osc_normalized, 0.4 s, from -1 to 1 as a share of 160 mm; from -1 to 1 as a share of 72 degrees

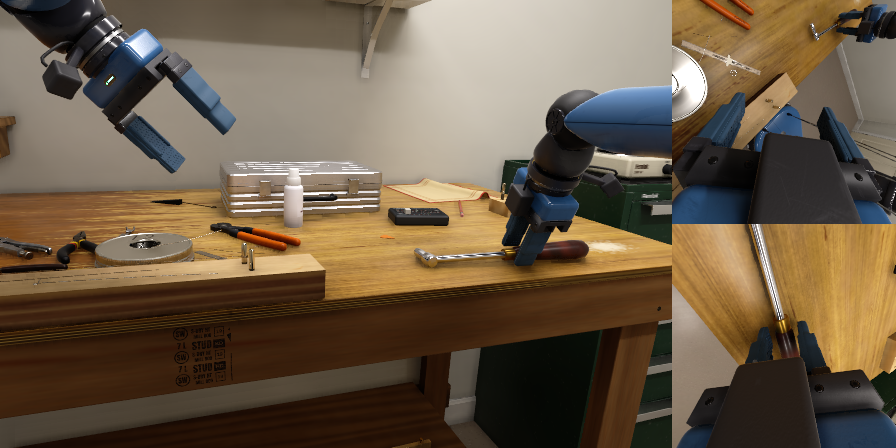R 661 -236 25, 42 -7 -91, 90 -10 42, 34. L 673 245 188, 2 -70 -72, -65 -56 52, 94. Camera 74 265 243, 92 -31 -26, -31 -95 3

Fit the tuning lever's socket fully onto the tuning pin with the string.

[0.016, -0.004, -0.031, 0.000, 0.000, 0.000, 0.42, 0.000, 0.000, 0.000, 0.000, 0.000, 0.000, -1.00]
